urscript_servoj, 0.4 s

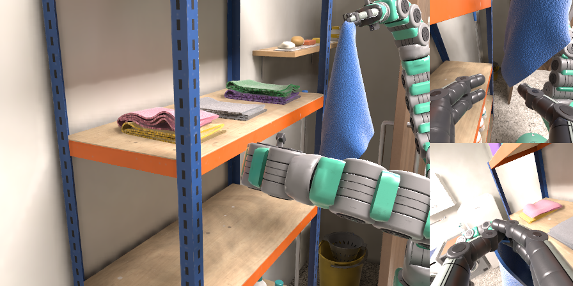R joints -82 -15 11 12 145 -29 -84, 340 -199 1642, 45 89 -11, 83 -46 -31, 0, tips 0 -1 143, 12 -5 143, -12 5 147. L joints -19 0 29 22 12 28 4, 447 8 1263, -14 -93 -34, -99 15 0, 44, tips 0 31 145, 12 -30 147, -12 -30 147. Camera 246 1157 1671, 33 -90 -28, -94 -34 -1
servoj([-1.4278, -0.2654, 0.1894, 0.2136, 2.5290, -0.5038, -1.4592]) # right
rq_move(255) # right
set_thumb([0.000, -0.001, 0.143]) # right
set_index([0.012, -0.005, 0.143]) # right
set_middle([-0.012, 0.005, 0.147]) # right
servoj([-0.3231, -0.0009, 0.5092, 0.3808, 0.2030, 0.4865, 0.0690]) # left
rq_move(166) # left
set_thumb([0.000, 0.031, 0.145]) # left
set_index([0.012, -0.030, 0.147]) # left
set_middle([-0.012, -0.030, 0.147]) # left

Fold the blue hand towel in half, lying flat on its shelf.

servoj([-1.2944, -0.2591, 0.1698, 0.2541, 2.4517, -0.4586, -1.3056]) # right
set_thumb([0.000, 0.025, 0.125]) # right
set_index([0.012, -0.023, 0.131]) # right
set_middle([-0.012, -0.021, 0.131]) # right
servoj([-0.2650, -0.0180, 0.5213, 0.4118, 0.1951, 0.4693, 0.0734]) # left
rq_move(165) # left
set_thumb([0.000, 0.031, 0.146]) # left
